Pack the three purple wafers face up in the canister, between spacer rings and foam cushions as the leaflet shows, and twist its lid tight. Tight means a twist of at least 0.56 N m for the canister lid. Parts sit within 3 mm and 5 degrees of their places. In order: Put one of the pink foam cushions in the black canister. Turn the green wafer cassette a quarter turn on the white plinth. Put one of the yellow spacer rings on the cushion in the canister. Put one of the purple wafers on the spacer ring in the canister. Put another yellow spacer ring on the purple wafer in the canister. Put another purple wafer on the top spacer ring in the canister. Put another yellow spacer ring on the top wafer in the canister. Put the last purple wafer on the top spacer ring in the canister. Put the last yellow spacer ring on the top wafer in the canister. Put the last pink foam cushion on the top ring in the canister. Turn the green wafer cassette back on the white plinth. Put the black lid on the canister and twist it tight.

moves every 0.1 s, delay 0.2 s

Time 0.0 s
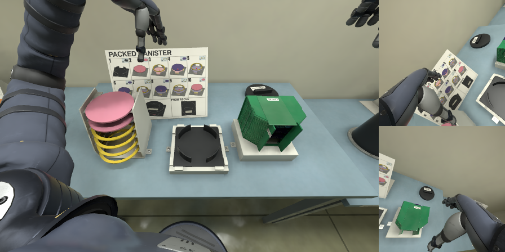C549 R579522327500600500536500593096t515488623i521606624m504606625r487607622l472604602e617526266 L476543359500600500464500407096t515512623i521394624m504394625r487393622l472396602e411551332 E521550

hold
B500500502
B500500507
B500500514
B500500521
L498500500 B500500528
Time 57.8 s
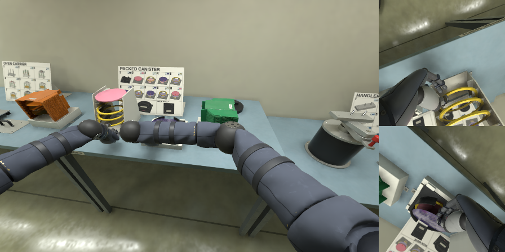C538 R466611387516516597500599484000t515542624i523554625m506553624r490543556l478542551e532573332 L403614395480514597497401514012t515467624i524440625m506439625r490460566l479461559e389569279 E483538

R500507500484500502500 Lt500496500m500505500
R500506500483500503500 Lt500496500i500504500m500505500
R500505500485500503500t500511496i499494498m500495498 Lt500496500i500504500m500505500
R501504500490499501500t500504498i500498499m500498499 Li500504500m500503499
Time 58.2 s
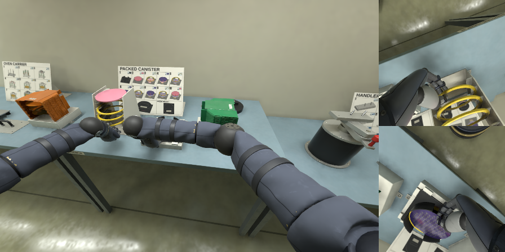C538 R466616387516533593498594467000t515542624i523554625m506553624r490543556l478542551e531574332 L402613397480514597497401514004t515463624i524444625m506444626r490460566l479461559e391569281 E483538

Rt500499500i500501500m500501500 L500500499t500499500i500502500
R500500499t500498500i500502500m500502500 L499498494t500492497i499502499m500504498r500500499l500500499
Rt500498500i500502500m500502500 L498497488t501486495i498505498m499507497r500500497l501500497
R500500497 L496497483t502482493i498507497m499509496
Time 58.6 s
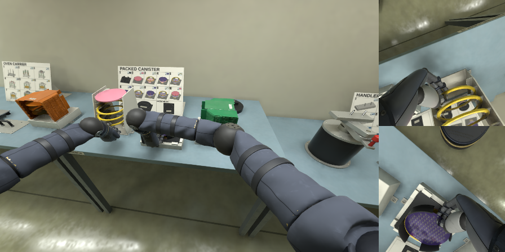C538 R467618387514544589496590456000t515541624i524556625m506554625r490543556l478542551e531574331 L402613397480514597497401514002t515463625i524446626m507446626r490460566l479461559e391569281 E483538

R499500494 L495498478r500500497
R499501493i500499500 L495498468i498508497r500500497l501499497
R500501493 L494498458e474495469
R500501493 L493498453r500500497
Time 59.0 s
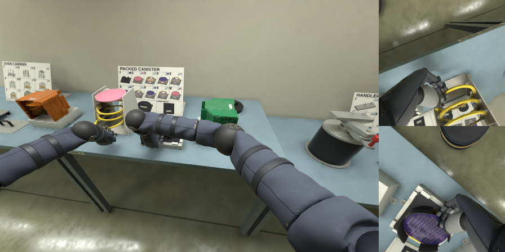C538 R466618385514544589496590456002t515539624i524557625m506556625r490543556l478542551e531574331 L401612388480514597497401514000t515461624i524446625m506447626r490460563l479461556e385568276 E483538

R499499493t500498500r500499502l500499501 L494498454r500500497l500500498
R498496488t500497500m500501500r500498504l501498505 L501497458500501500500
R499490483t500496500i500502500m500502500r500499503l500499504 L508496464499502500500
R507481483503499500500r500499506l501498504 L520494477499504500500t501484494r500499498l500499498
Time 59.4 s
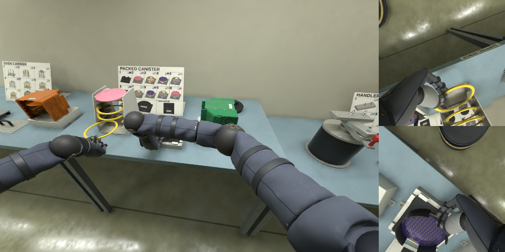C538 R466617382514544589497590456002t515539624i524556625m506556625r490542557l478541551e531574332 L398611369480514597497401514000t515461624i523446625m506447625r490460559l479460553e375566261 E483538

R517473486505497501500l501499504 L530493490500506500500e501496503
R528467493507494501500r500499505l501499504 L535492498500507500500e504495510
R536464501509493501500r500500502 L535491501499507500500r499499499l500499499
R539463504510493500500r500500502 L535491502499506500500
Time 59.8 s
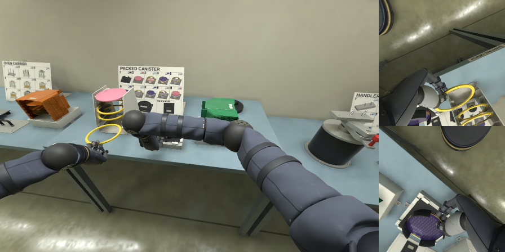C538 R470608375511539591497592461007t515535624i524558625m506558625r490541563l479539557e537572334 L408608361487514598498401514000t515461624i523446625m506447625r491460557l479459551e372565255 E483538

R539463503510493500500l500500501 L534492502499506500500
R539464503510492501500 L533493505499506500500r500498499
R540465505510491501500 L533494508499506500500e512496520
R544470506509490501500 L532496512498505500500e515496523
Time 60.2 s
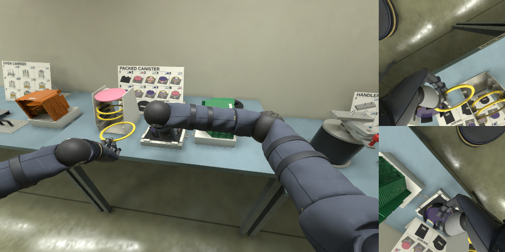C538 R486591376499526597500597474007t515535624i524558625m506558625r490540566l478539559e557566336 L423605361497516599500401516000t515461624i523446625m506447625r490459556l478458551e374564261 E483538

R548475506508488501500 L531497515498505500500e518496525
R552483506507486501500 L531498516498504500500
R554487506506484502500 L530498517498503500500
R555492507505483502500 L529499518498503500500
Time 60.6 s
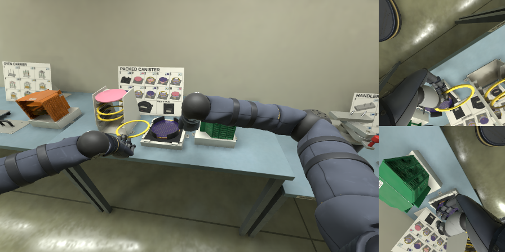C538 R505580379482513598501599487007t515535624i524558625m506558625r490541566l478539560e582562331 L437605367504519598501402519000t515461624i523446625m506447625r490457556l478458551e381564271 E483538

R555494509505482502500 L528499519498503500500
R554496510505482501500 L529500520498503500500
R553497511504482501500 L529499520498504500500
R551499513503482501500 L529499520498504500500e526495521
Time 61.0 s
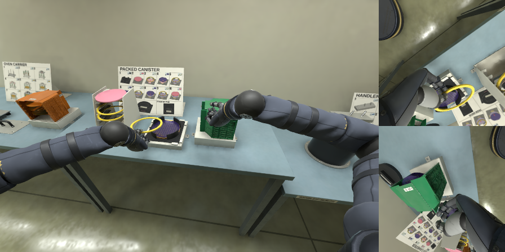C538 R527576382458505591501600495007t515535624i524558625m506558625r490541566l478539560e612562312 L450604375508522597502402522000t515461624i523446625m506447625r490457556l478458550e390564281 E483538

R548501514502481501500e522494462 L528500519498503500500
R545502514501481500500e514493474 L524500517498502501500
R544501514501481500500 L519499513498502500500
R541503513501481500500 L510501506
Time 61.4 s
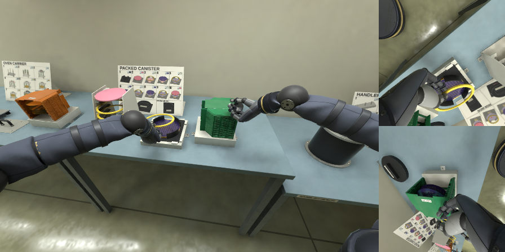C538 R548575387435501576500600499007t515535624i524558625m506558625r490541566l478539560e627559291 L462604383513525596503403525000t515461624i523446625m506447625r490457556l478458550e401562290 E483538

R538503514501481500500
R532508514500480500500
R524515514500480500500
R513526514501481500500
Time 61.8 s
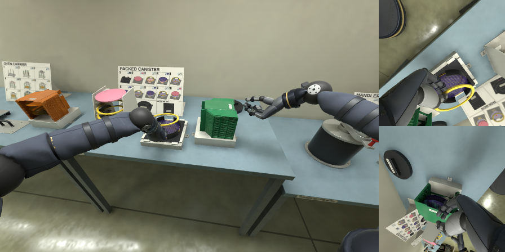C538 R566577392417500556500600499007t515535624i524558625m506558625r490541566l478539560e629558288 L466604386514527595504404526000t515461624i523446625m506447625r490457556l478458550e407561294 E483538

R504535515501482500500e480512533
R498539514500482500500
R495537513501484499500
R494533510500487499500
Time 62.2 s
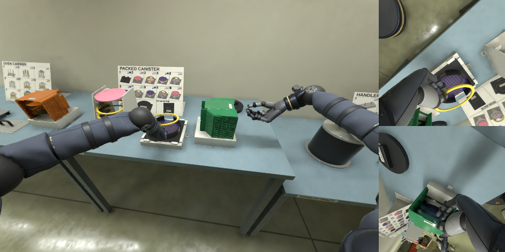C538 R570588397405500530499600500007t515535624i524558625m506558625r490541566l478539560e622562300 L466603386514526595504404526000t515461624i523446625m506447625r490457556l478458550e407560294 E483538

R496523507500491499500
R498511503
R500503501500499500500
hold
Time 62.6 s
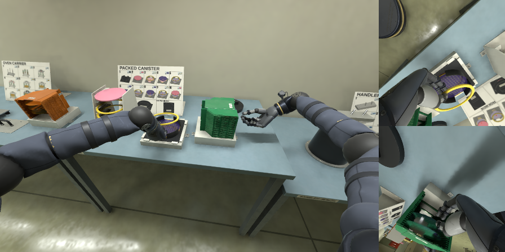C538 R568601400401500513500600500007t515535624i524558625m506558625r490541566l478539560e610567313 L466603386514526595504404526000t515461624i523446625m506447625r490457556l478458550e407561293 E483538

hold
hold
R493500501 L502506502499499504500
R485501502 L504512503497498506500
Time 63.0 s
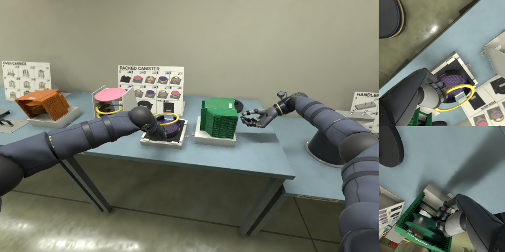C538 R568601401401500512500600500007t515535624i524558625m506558625r490541566l478539560e609568314 L466603386514526595504404526000t515461624i523446625m506447625r490457556l478458550e407561293 E483538

R482501503 L503515502498499505500
R483501503 L501515500499500502500
R484500501 L499515499497500501500
R488500500t500503500i500497500m500497500 L499514499494500500500
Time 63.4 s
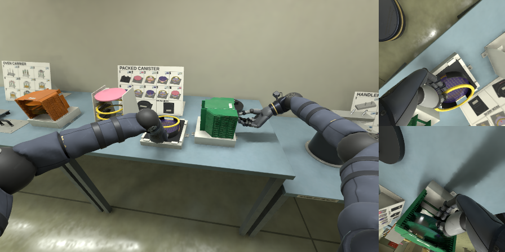C538 R562601402401500512500600500007t515535624i524558625m506558625r490541566l478539560e608568314 L467608387511530595510405529000t515461624i523446625m506447625r490457556l478458550e411561295 E483538

R495500500t500504500i500496500m500496500 L500512500491500501500
Ri500496500 L501510501489500502500t500488496i499506498m499506497
Rt500504500i500496500m500496500 L501505501492500501500t500496499i500502499m500502499
Rt500503500i500496500m500496500 Lt500501500i500499500m500499500
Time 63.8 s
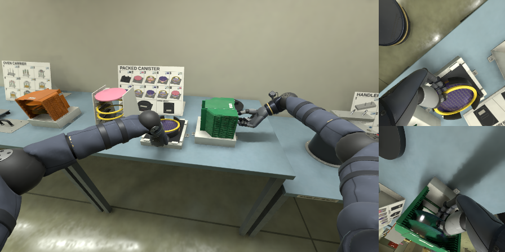C538 R558601402401500513500600500002t515538624i524555625m506555625r490541566l478539560e608568315 L467614387511539591511408538000t515461624i523446625m506447626r490457556l478458550e414563297 E483538

Rt500501500i500498500m500499500 L499499499t500502500i500498500m500498500
R500500500t501506498i499498499m500498499r500500499l501500499 Lt500504500i500497500m500497500
R507500499t501512495i498496498m499496497r500500497l501500497 L499500497
R515500498t502516493i498493497m499493496 L499501495
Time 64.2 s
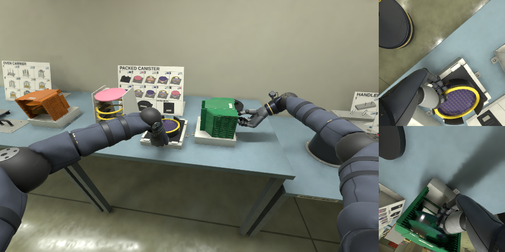C538 R558601402401500513500600500000t515539625i524552626m507553625r490541566l478539559e608568315 L467615386510544589511410543003t515463624i524444626m506445626r490457556l478458550e416563298 E483538

R521499497r500500497 L499501493t500500499m500497500r500501502l500501501
R524499497i499492497r500500497l501501497 L499501493t500499500i500499500m500498499r500502504l500501503
R530499496t502514495 L499501493l500501503
R534498495500501500500r500500497 L499501493t500500501r500501504l501501503
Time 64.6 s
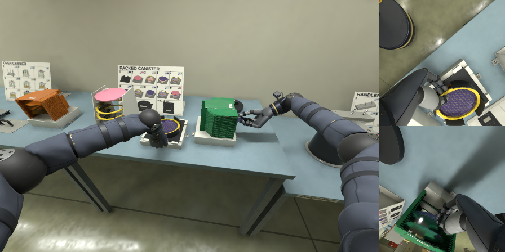C538 R565601401401500513500600500000t515541623i523552625m506552625r490540563l479539557e609568314 L467615384510544589511410543008t515465624i524442626m506442626r490458557l478459551e414563297 E483538

R535498493500504500500i498493497r500501497l500500498 L498497488t500501500r500500504l501501504
R534499490500507500500 L496492483r500500504l501501504
R533499485500512500500 L487489481502498500500r500500504l500501504
R531496482501517500500r500501498l500501498 L475489483505496499500t500502500i500499500m500499500r500500502l500500502
